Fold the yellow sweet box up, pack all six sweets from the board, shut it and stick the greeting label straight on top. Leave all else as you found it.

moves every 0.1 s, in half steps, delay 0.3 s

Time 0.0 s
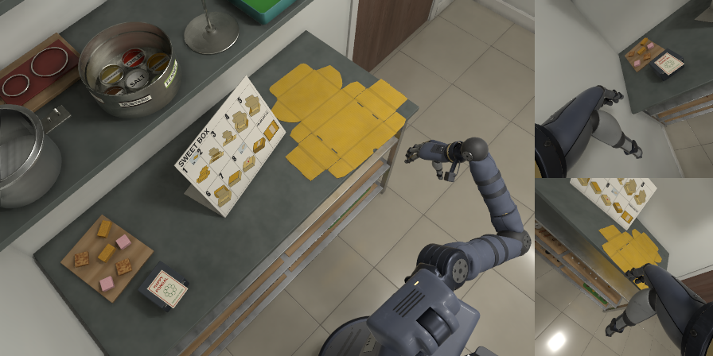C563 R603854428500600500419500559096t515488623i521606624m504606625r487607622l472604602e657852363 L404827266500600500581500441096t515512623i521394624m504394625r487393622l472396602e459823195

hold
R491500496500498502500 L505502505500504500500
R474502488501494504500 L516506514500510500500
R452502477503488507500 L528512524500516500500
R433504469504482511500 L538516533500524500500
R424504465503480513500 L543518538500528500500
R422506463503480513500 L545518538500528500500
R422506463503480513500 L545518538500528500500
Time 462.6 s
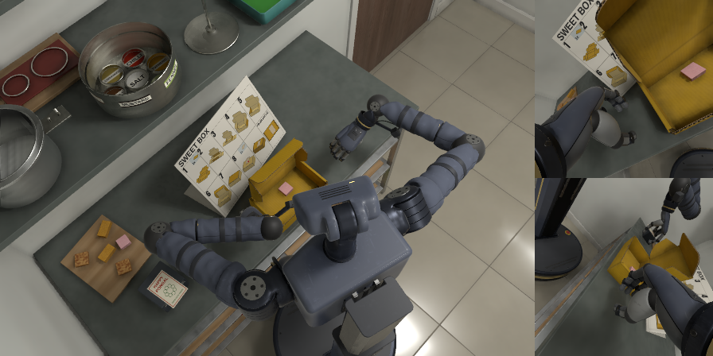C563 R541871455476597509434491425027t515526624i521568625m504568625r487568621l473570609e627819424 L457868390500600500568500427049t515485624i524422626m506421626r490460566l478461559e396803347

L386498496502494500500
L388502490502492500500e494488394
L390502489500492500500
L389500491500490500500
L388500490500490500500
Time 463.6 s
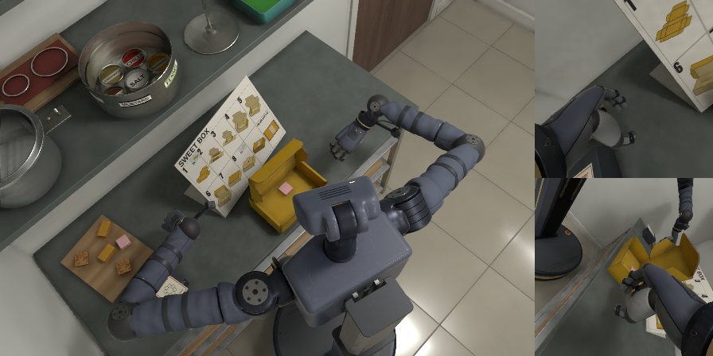C563 R541871455476597509434491425027t515526624i521568625m504568625r487568621l473570609e627818424 L396868389500600500574500433049t515485624i524422626m506421626r490460566l478461559e390796297

L391510475502492502500
L393512475502492500500
L390512477500490500500
L392512479500490500500
L394514479500492502500
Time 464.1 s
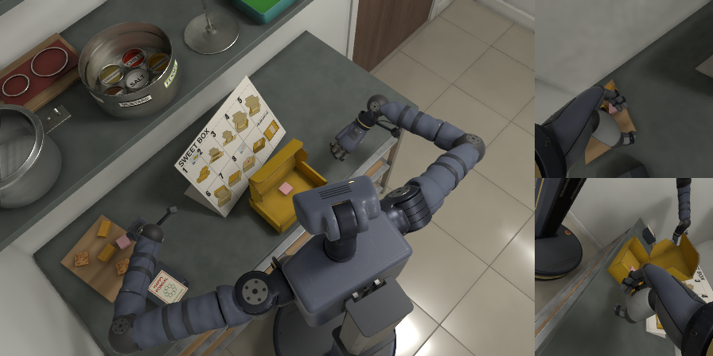C563 R541871455476597509434491425027t515526624i521568625m504568625r487568621l473570609e627818424 L367871383500600500579500439049t515485624i524422626m506421626r490460566l478461559e392796291

Re500500502 L400516479500492502500e492498527
L408522482502492502500
L423528488502494502500
L443540490500496500500
L466540497
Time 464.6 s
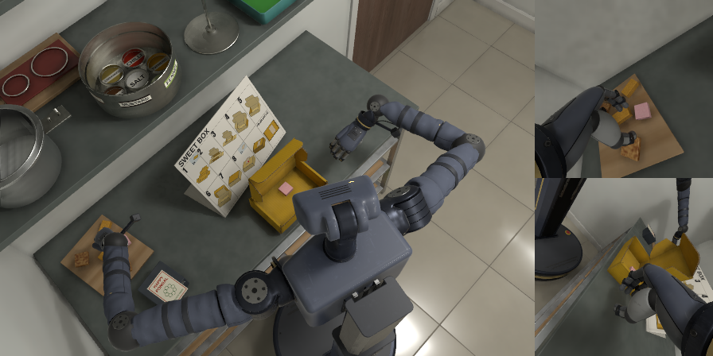C563 R541871455476597509434491425027t515526624i521568625m504568625r487568621l473570609e627818424 L338875378501600500584499445049t515485624i524422626m506421626r490460566l478461559e390796297

L486538499500498502500
L496536499
L498534498
L500526500
L500520500
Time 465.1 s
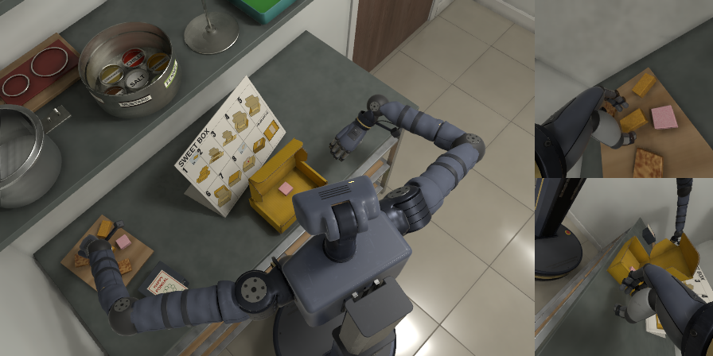C563 R541871455477597509434491425027t515526624i521568625m504568625r487568621l473570609e627818424 L327885376500600500585500448049t515485624i524422626m506421626r490460566l478461559e389800305

L500510500
hold
Lm500501500
hold
Lt500496500i500505500m500505500
